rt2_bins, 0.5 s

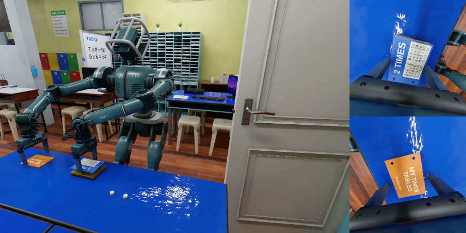R 524 -322 30, 0 0 -100, 100 5 0, 104. L 510 -3 48, 0 0 -100, -100 -4 0, 89. Base. Camera 1062 596 540, -90 -28 -33, -30 95 1

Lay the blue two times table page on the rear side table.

0 128 128 136 128 128 128 13 128 128 136 128 128 128 59 128 128 128
